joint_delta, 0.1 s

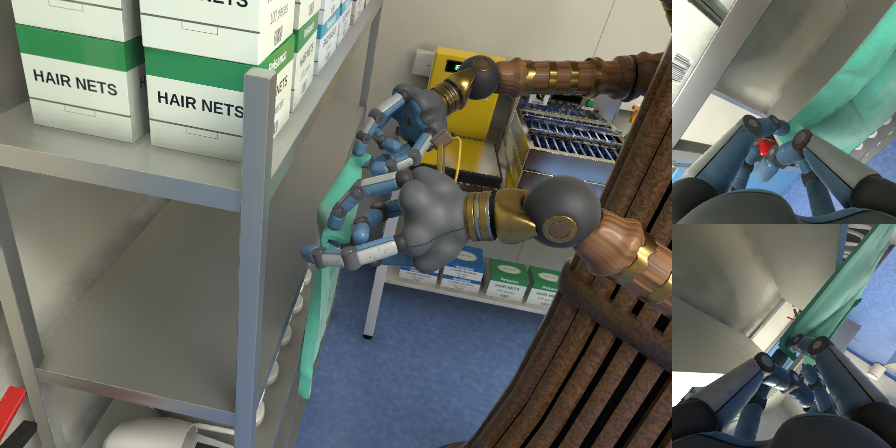R joints 12 -60 35 137 89 -37 -158, 288 -444 1178, 91 -2 -41, 2 100 0, 0, tips 0 34 122, 12 -1 179, 0 54 179, -5 0 173. L joints -81 -9 28 119 8 -44 87, 468 -267 1182, 50 -77 -39, -84 -54 1, 18, tips 0 -34 122, 2 0 172, 0 -72 179, -14 0 181. Torso joints 655. Camera 857 203 1571, -54 -65 -54, -81 57 12

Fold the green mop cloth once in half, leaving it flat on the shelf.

R499497504508496499511501t500500500i484500491m500500500r506499497 L500502501506500492500499t500499500i496500497m500500500r505500498 T475
